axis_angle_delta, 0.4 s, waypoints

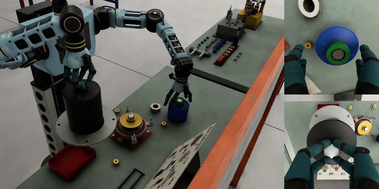R 419 -261 448, 0 0 -100, 1 100 0, 3, tips 19 -9 130, 19 10 128, -19 8 127, -19 -9 127. L 563 241 115, 1 0 -100, 42 91 0, 112, tips 19 67 131, 19 -67 131, -19 -67 131, -19 65 132. Base. Camera 971 -743 953, -43 67 -61, 83 56 3

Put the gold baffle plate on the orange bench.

right position: -0.1 0.0 0.5; rotation: -0.20 -0.92 0.34 0.2; gripper: 0.0; thumb: -0.4 1.6 -0.8; index: 0.0 -1.6 -1.0; middle: 0.0 -2.1 -1.3; ring: 0.0 2.2 -1.4
left position: -7.7 -15.1 4.2; rotation: 0.10 0.99 0.03 0.3; thumb: 0.0 -0.1 0.0; index: 0.0 0.1 0.0; middle: 0.0 0.1 0.1; ring: 0.0 0.1 0.0
base: 0.0 0.0 0.0
